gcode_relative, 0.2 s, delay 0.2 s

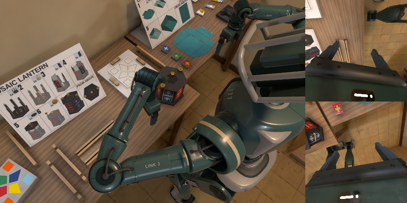R 343 -293 233, 0 0 -100, 0 -100 0, 110. L 317 244 254, 0 0 -100, -98 19 0, 98. Base. Camera 18 544 1039, 34 -38 -86, -67 -74 6

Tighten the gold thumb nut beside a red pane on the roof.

T2 G91 G1 X-12.1 Y29.6 Z3.1 A-0.1 B0.0 C5.6 S110.0
